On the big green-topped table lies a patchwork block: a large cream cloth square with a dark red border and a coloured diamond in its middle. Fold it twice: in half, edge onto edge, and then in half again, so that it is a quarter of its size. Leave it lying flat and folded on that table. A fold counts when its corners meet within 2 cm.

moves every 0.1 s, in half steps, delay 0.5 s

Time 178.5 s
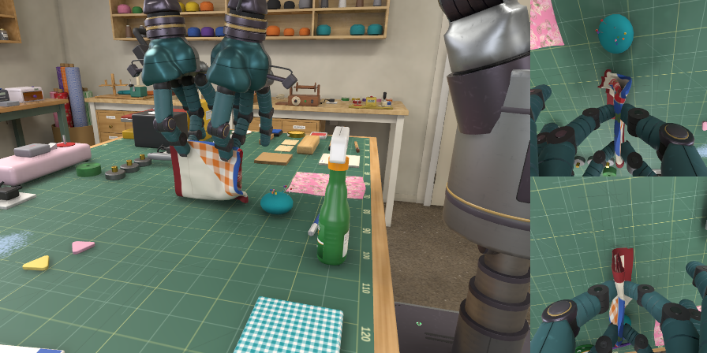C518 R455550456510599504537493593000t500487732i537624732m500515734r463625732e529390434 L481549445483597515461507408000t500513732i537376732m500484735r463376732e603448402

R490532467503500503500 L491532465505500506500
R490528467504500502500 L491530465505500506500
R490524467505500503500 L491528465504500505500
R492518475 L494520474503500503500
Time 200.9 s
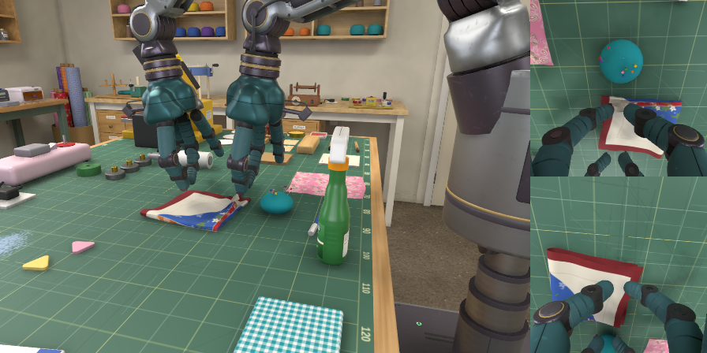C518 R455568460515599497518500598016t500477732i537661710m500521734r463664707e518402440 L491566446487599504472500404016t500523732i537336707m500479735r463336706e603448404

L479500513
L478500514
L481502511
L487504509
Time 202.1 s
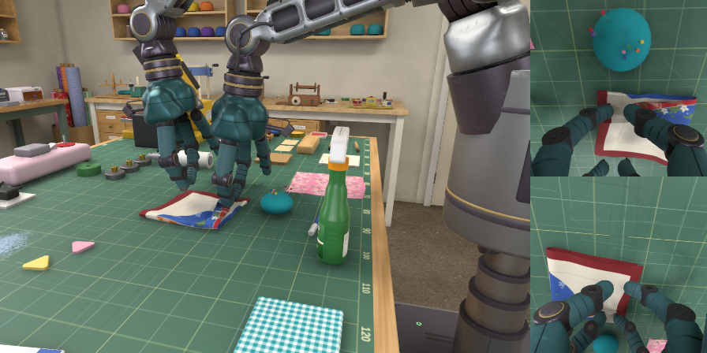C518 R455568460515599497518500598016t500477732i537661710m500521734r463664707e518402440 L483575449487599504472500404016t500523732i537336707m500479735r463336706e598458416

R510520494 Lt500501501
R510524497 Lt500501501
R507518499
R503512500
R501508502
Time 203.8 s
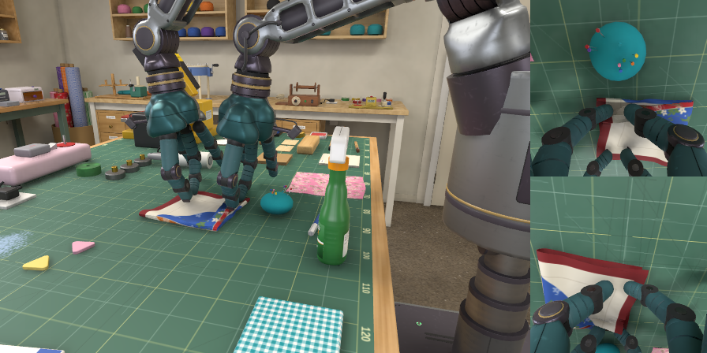C518 R456575459515599497518500598016t500476732i537661710m500521734r463664707e517407440 L487575447486599504468500405018t500524732i537336707m500478735r463336706e601456408

hold
Rt500499501 Lt500499500
L504496502
R503500503t500498501 L504486502500498500500
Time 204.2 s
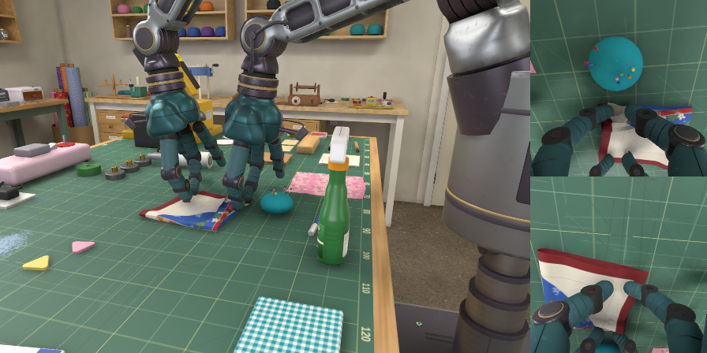C518 R456575459515599497518500598016t500476732i537661710m500521734r463664707e517407440 L490575446486599504465499406017t500525732i537336707m500479734r463336706e602454405

R503502503 L501476502500496500500
L494466502500494500500
Rm500501501 L485466507500492500500
R501502502500500500500 L477476510500492500500
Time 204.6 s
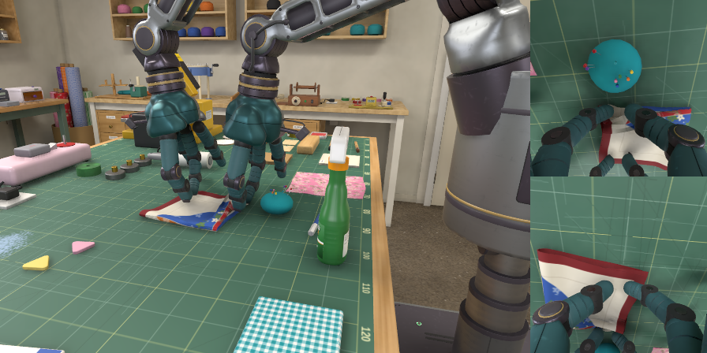C518 R456575459515599497518500598016t500476732i537661710m500521734r463664707e517407440 L490575446487599505466500406017t500525732i537336707m500479734r463336706e602454404

L474492512499492498500
L475508511
L479518513498498501500
Rt500498500 L484522509
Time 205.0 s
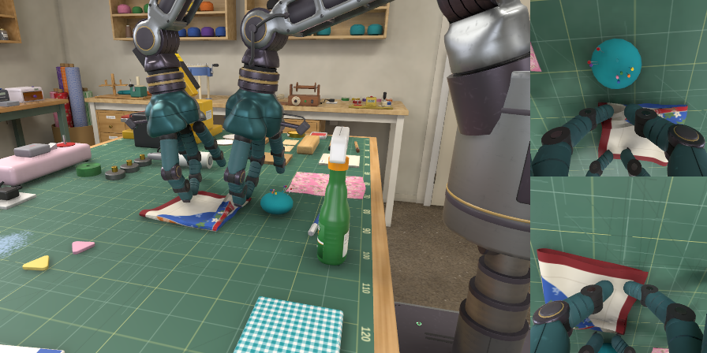C518 R456575459515599497518500598016t500476732i537661710m500521734r463664707e517407440 L489571446486599505469500405017t500525732i537336707m500479734r463336706e602452406

Rm500502501 L488520508
L494516505
L498512504
Rm500503501
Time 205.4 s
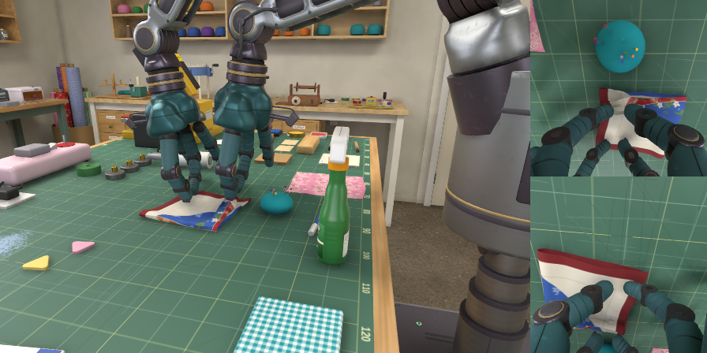C518 R456575459516599497518500598016t500476732i537661710m500521735r463664707e516407440 L483570448488599504473501404017t500525732i537336707m500479734r463336706e598457416

Lm500499501
Rt500499501
hold
Lm500498501
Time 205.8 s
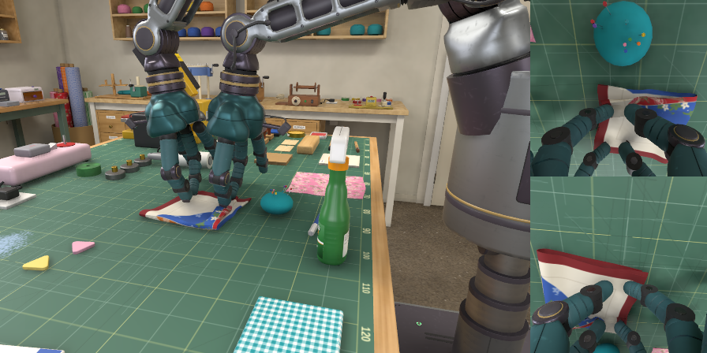C518 R456575459516599497518500598017t500476732i537661710m500521734r463664707e516407440 L481575449488599504474501404016t500524732i537336707m500480734r463336706e597461420

Rm500503501
L506502500
L510502499
Rm500503501 L515502495500502500500
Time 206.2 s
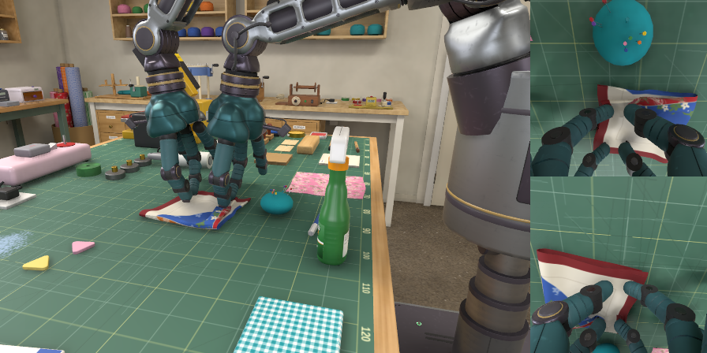C518 R456575459516599497518500598017t500476732i537661710m500521734r463664707e516407440 L481575449487599504474500404016t500524732i537336707m500480734r463336706e597460420

L519502494500504500500
Re492514497 L522502495500504500500m500497501e504510483
L522502495500504500500
L520502496502504499500
Rm500503501 L520502496502504499500m500498501
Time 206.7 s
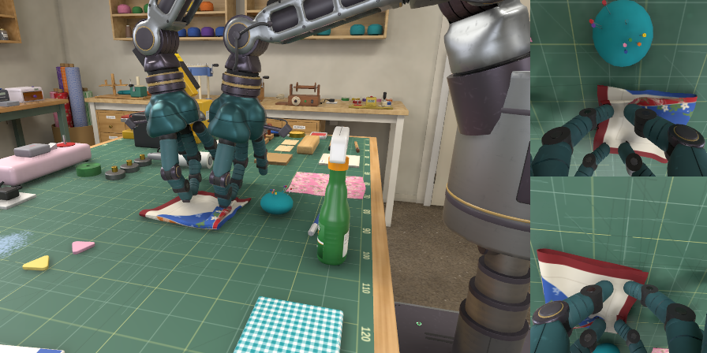C518 R456575459516599497518500598017t500476732i537661710m500521734r463664707e516407440 L481575449486599504473500404016t500524732i537336707m500479734r463336706e598459417

Rt500498501 L522502495500504497500
L522502495t500501501
L522502495500502497500
L519502494500504497500
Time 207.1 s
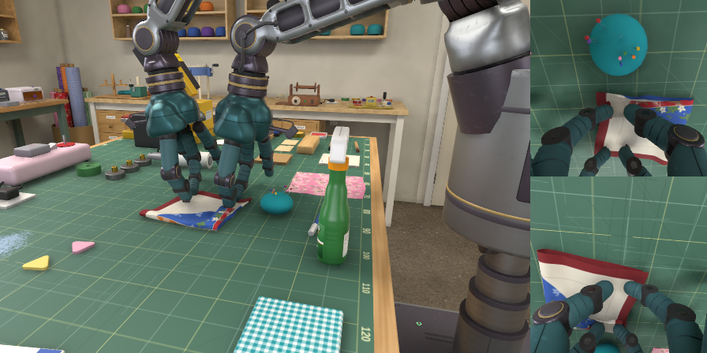C518 R456575459516599497518500598017t500476732i537661710m500521734r463664707e516407440 L485575447486599504470499405017t500524732i537336707m500478734r463336706e600457411

L513502497m500499501
hold
hold
hold
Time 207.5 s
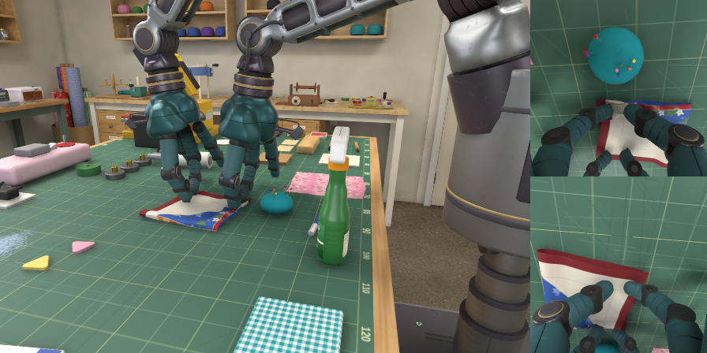C518 R456575459516599497518500598017t500476732i537661710m500521734r463664707e516407440 L488575446486599504468499405017t500524732i537336707m500478735r463336706e601455407

R498502501500498500500m500503502 Lt500501500
R496500501500496500500 L508504501500500500500
R493500501501494502500 Lm500500501
R490500501501494502500 Lm500499500
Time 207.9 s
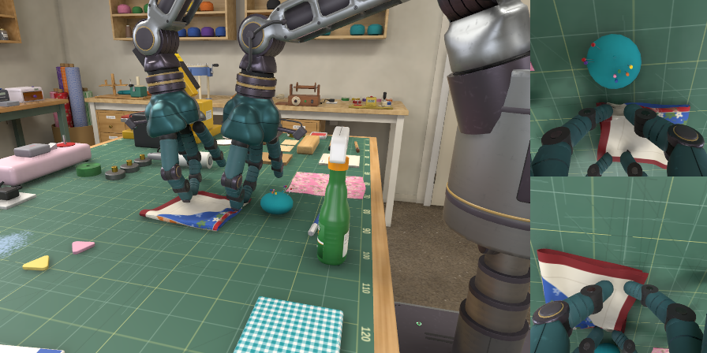C518 R456575459516599497518500598017t500476732i537661710m500521734r463664707e516407440 L489575446487599504467500406017t500524732i537336707m500478735r463336706e601455406

R489500499500494500500t500498501m500503501 Lt500501500m500499500
R490502501500494500500 Lm500499500
L506502500
hold
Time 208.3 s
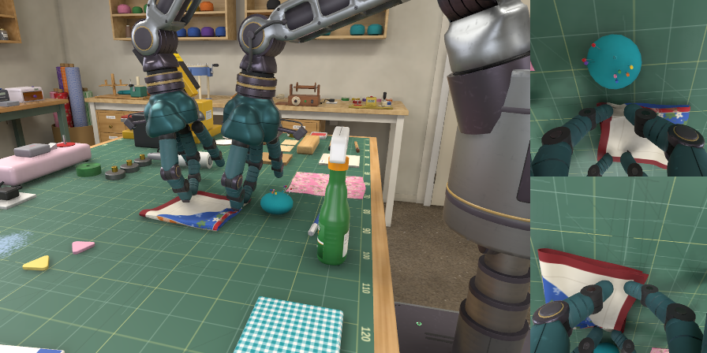C518 R455575459516599497516500599017t500476732i537661710m500521735r463664707e516407440 L489575446486599505467500406017t500524732i537336707m500478735r463336706e602455405

hold
R498500501 L506496500
R498498501 L506488500t500502500m500498500
R500492500 L504478502m500497500
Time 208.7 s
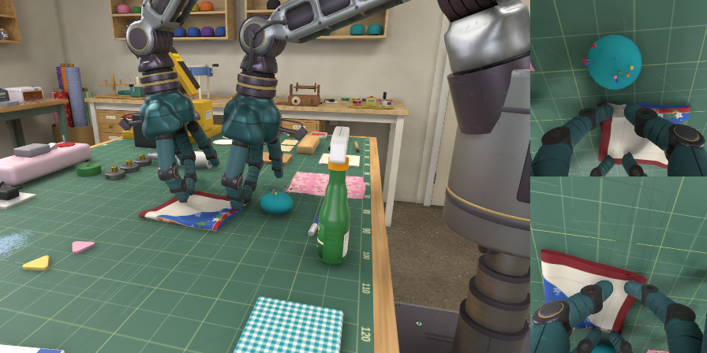C518 R453575459517599498512500599018t500476732i537661710m500522735r463664707e515409439 L489575446486599505467500406017t500524732i537336707m500479735r463336706e602455405

R500486500t500496500m500505500 L503468500t500503500
R501478502t500493500m500508500 L503460500t500504500m500496500
R501472502t500498499m500501499 L504458502t500503500m500498500
R500462503t500495500m500504500 L504452502t500507500m500493500
R497456503t500498500m500501500 L503448500t500502500m500498500
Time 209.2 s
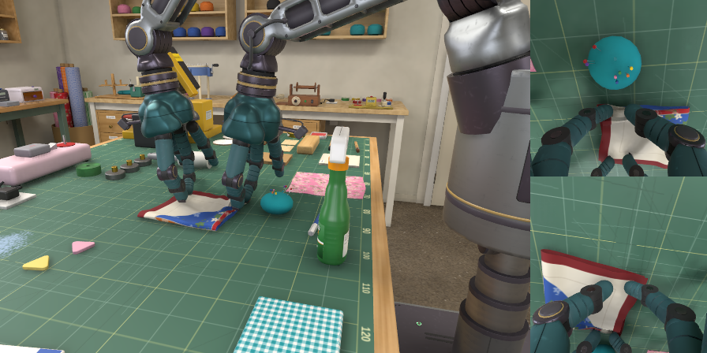C518 R453575459516599498512500599019t500475732i537661710m500522735r463664707e516408439 L489573446487599505467500406020t500526732i537336707m500477735r463336706e602454405

R492444499t500492500m500507500 L503442497t500507500m500493500e498486507
R489436496t500498500i500504496m500501500 L503436495t500502500m500498500e500488503
R485428495t500494500m500506500 L503432492t500507500m500493500
R481422493t500499500i500506495m500501500 L502430487t500502500m500498500
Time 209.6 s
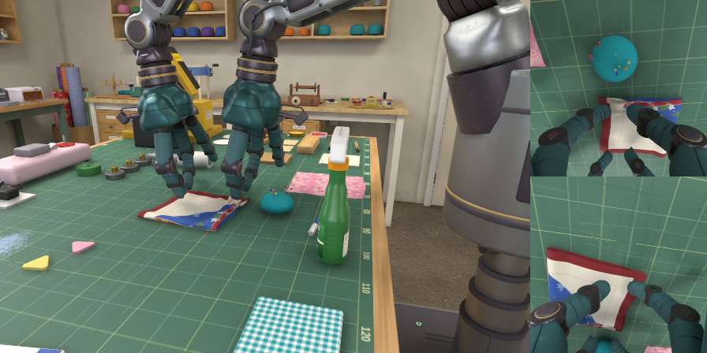C518 R452570459516599498512500599028t500471732i537661710m500527735r463664707e517405440 L489565445486599504467500406028t500530732i537336707m500473735r463336706e603448404

R478418493t500494500m500506500 L502428487t500506500m500494500
R477418491i500504496 L502428487
R484434493 L502442490
R489454496 L503460495
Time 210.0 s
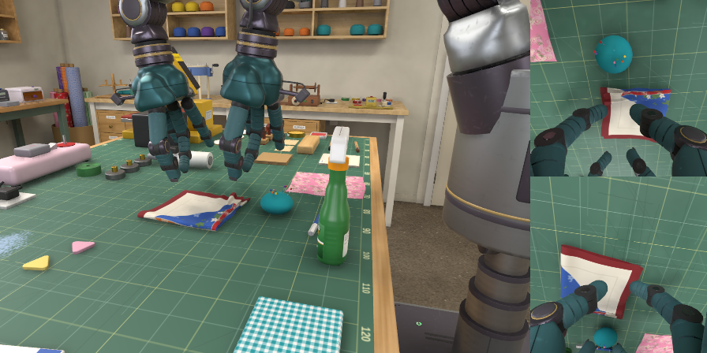C518 R449557458515599498512500599037t500466732i537660711m500531735r463664707e521398440 L489552444486599504467500406038t500535732i537336707m500468735r463336706e604442402

R496476498 L503482497
hold
hold
hold
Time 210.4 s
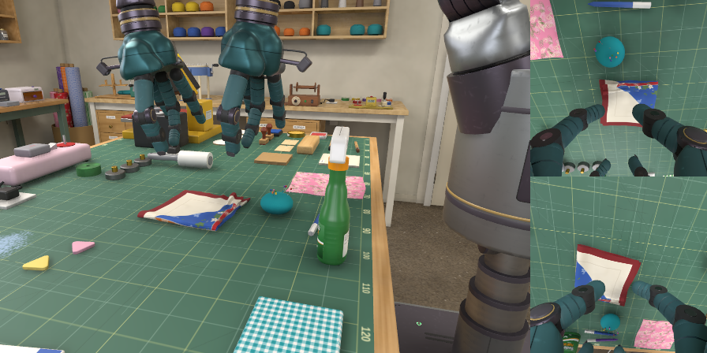C518 R444541456515599498512500599048t500461732i537664706m500537735r463664707e524392441 L489538441486599505467500406049t500540732i537336707m500462735r463336706e606434401

hold
hold
L504496502
L504496502
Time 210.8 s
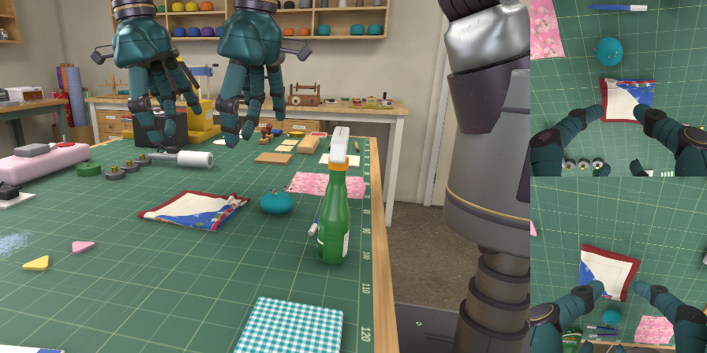C518 R443538456516599498512500599049t500460732i537664706m500537735r463664707e524392441 L489536440487599505467500406050t500540732i537336707m500462735r463336706e606433401

hold
hold
R506496500 L504496502
hold
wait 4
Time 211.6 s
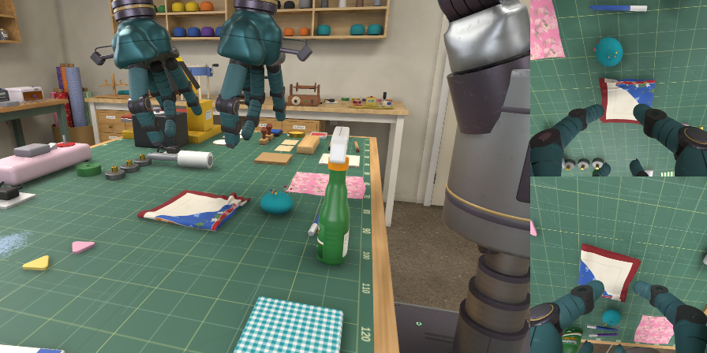C518 R444538455516599498512500599049t500460732i537664706m500537735r463664707e524392441 L489536440487599505467500406050t500540732i537336707m500462735r463336706e606433401

hold
hold
hold
hold
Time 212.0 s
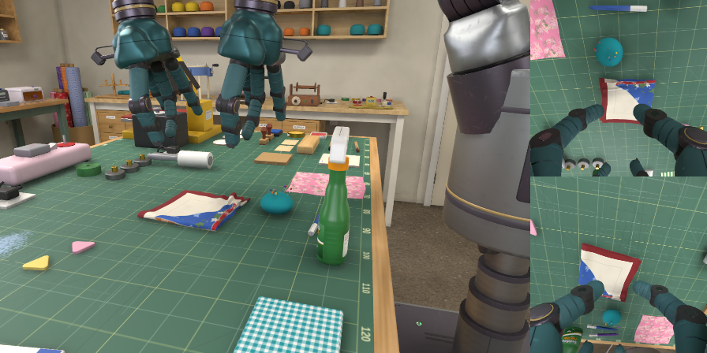C518 R444538455516599498512500599049t500460732i537664706m500537735r463664707e525392441 L489536440487599505467500406050t500540732i537336707m500462735r463336706e606433401

hold
hold
hold
hold
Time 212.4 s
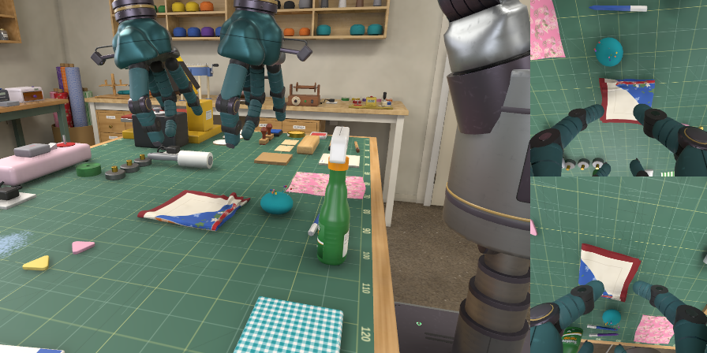C518 R444538455516599498512500599049t500460732i537664706m500537735r463664707e525392441 L489536440487599505467500406050t500540732i537336707m500462735r463336706e606433401

done
